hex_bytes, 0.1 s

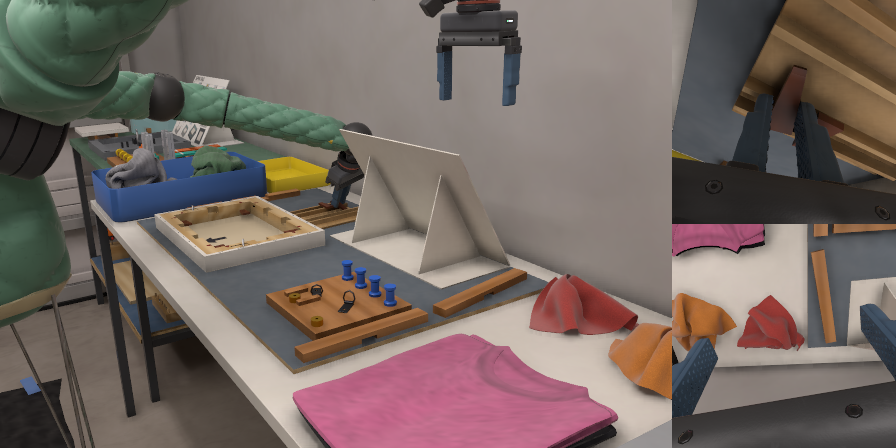R 210 121 1009, 0 100 0, -64 0 76, 110. L -13 488 1762, -25 89 37, -66 12 -74, 19. Base. Camera 530, -1 30 95, 100 4 0

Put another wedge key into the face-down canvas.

8008008008008008000007E17FC7C6800800800FFF800800800
